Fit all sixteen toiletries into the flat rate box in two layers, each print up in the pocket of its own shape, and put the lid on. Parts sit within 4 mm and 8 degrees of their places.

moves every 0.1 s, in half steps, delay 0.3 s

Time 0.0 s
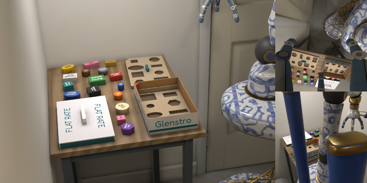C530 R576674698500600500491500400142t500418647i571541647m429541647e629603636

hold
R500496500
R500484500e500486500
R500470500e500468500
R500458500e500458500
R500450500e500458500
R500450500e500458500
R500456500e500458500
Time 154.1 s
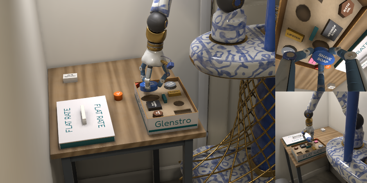C530 R504716634488599498402488483049t500468646i528516646m471516646e541587672

hold
R498520500498502496500
R496538500498504492500
R496542500498504494500
R498532498
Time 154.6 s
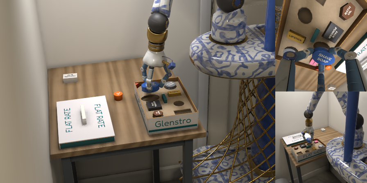C530 R505717634489599498402489483049t500468646i528516646m471517646e540587672

R500522500
R500516500
hold
hold
hold
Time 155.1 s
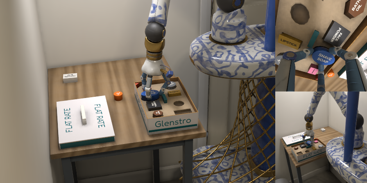C530 R504726634493600497401492485049t500468646i528516646m471517646e534593669

hold
R500500500t500505498i491497497m509496497
Rt500502499i497499499m503499499
Rt500499500i501500500m499500500
Rt500499500i501500500m499501500
Rt500498500i501501500m499501500
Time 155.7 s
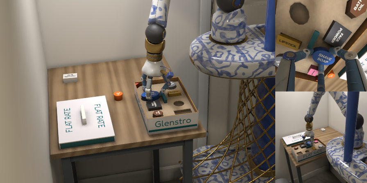C530 R504727634493600497401492485049t500468646i528516646m471517646e534594668

Rt500497500i502501500m498501500
Rt500498500
Ri502501500m499501500
R500496500t500499500
R500482502m501500500
R502468502
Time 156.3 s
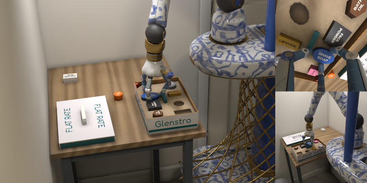C530 R504727634493600497401492485056t500465646i531517646m468518646e534594668

R504460502
R502462500
R500476500
Rt500499500
hold
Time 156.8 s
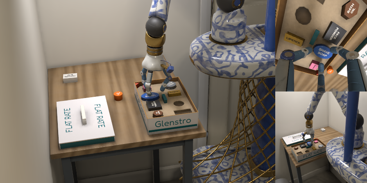C530 R505720634492600497401492485057t500464646i532518646m468519646e537590671

hold
hold
B506500500
B515500500
B525500500
B531501501
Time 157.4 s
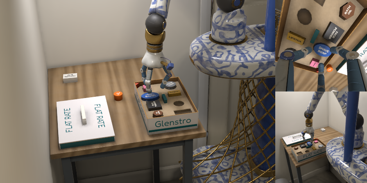C530 R505718634493600497401492485057t500463646i532518646m468519646e538589673

R500500500 B533501501
B530500500
B524500500
B514500500
hold
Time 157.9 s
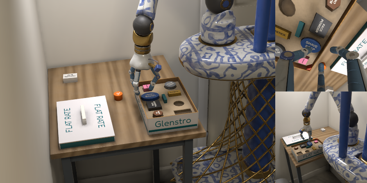C530 R490718631493600497401492485057t500463646i532518646m468518646e522589670

hold
hold
hold
hold
hold
